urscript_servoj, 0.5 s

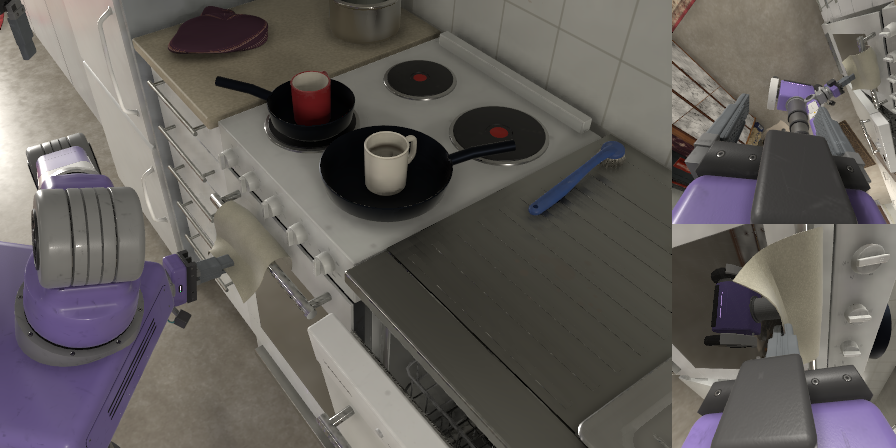R joints -32 117 -18 84 -98 81 99, 415 -150 716, 70 -70 -17, 13 -12 98, 2. L joints -13 18 -6 99 -20 67 15, 439 190 1152, 0 0 -100, 0 -100 0, 94. Torso joints 294. Camera -465 -574 1723, 71 16 -69, 20 -98 -2
servoj([-0.5595, 2.0374, -0.3125, 1.4645, -1.7124, 1.4087, 1.7261]) # right
rq_move(249) # right
servoj([-0.2214, 0.3062, -0.1116, 1.7269, -0.3417, 1.1732, 0.2584]) # left
rq_move(0) # left
set_torso([0.294])

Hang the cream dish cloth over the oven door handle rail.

servoj([-0.5699, 1.9885, -0.3098, 1.5303, -1.7262, 1.3898, 1.7470]) # right
rq_move(245) # right
